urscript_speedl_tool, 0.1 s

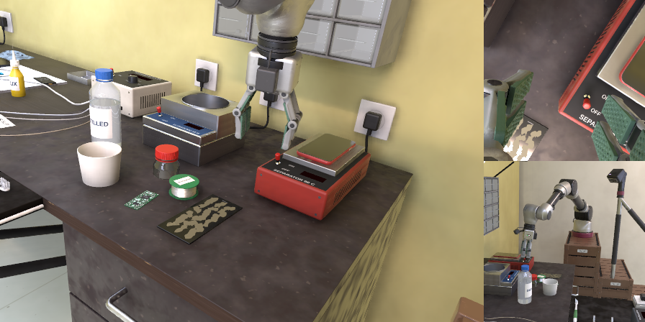R 69 234 661, 3 99 13, 95 2 -32, 74. Camera 355, 5 41 91, 99 -11 0

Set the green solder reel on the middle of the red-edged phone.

speedl(in_tool([-0.117, -0.186, 0.002, 0.05, 0.20, -0.43]), a=5)
rq_move(87)
